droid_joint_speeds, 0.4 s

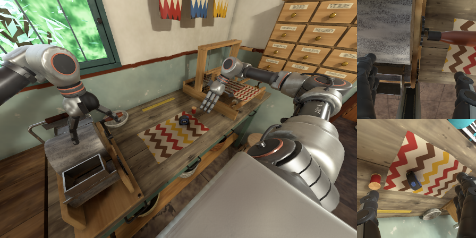R joints 33 94 -37 85 -62 78 48, 466 -560 1061, 20 38 -91, -55 81 22, 126, tips 0 -75 145, 23 74 147, 0 74 147, -23 74 147. L joints 92 7 -71 70 -95 109 -28, 558 -18 1142, 0 0 -100, 0 -100 0, 126, tips 0 76 145, 23 -74 147, 0 -74 147, -23 -74 147. Torso joints 730. Base. Head -40 42. Camera 114 -54 1468, 58 -48 -66, -64 -77 0

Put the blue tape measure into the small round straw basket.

[0.64, -0.41, -0.80, -0.26, 0.08, -0.25, -1.06, 0.00, 0.000, 0.000, 0.000, 0.000, 0.000, 0.000, 0.000, 0.000, 0.000, 0.000, 0.000, 0.000, 0.00, 0.00, 0.00, 0.01, 0.00, 0.00, 0.01, 0.00, 0.000, 0.000, 0.000, 0.000, 0.000, 0.000, 0.000, 0.000, 0.000, 0.000, 0.000, 0.000, 0.001, 0.000, 0.000, 0.000, 0.00, 0.00]
